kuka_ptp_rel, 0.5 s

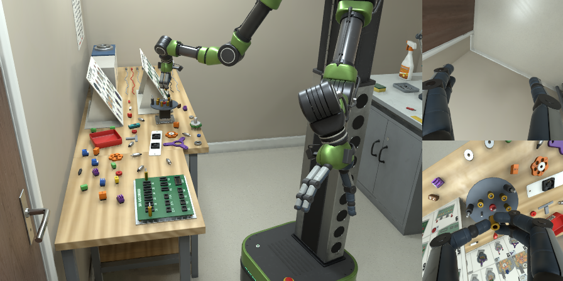R joints 49 25 71 -32 -86 -102, 423 -666 972, 12 6 -99, 59 80 12, 3, tips 0 -11 129, 12 10 130, -12 10 131. L joints 41 37 76 -30 -114 -46, 532 686 1125, 33 34 -88, -94 6 -33, 126, tips 0 75 145, 12 -74 147, -12 -74 147. Torso joints 783. Base. Camera 1101 1258 1654, -40 -81 -43, -90 44 1

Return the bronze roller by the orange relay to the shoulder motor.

R: PTP_REL {A1 1.66, A2 4.33, A3 -10.96, A4 -0.12, A5 7.08, A6 1.61}
R: GRIP(0.0)
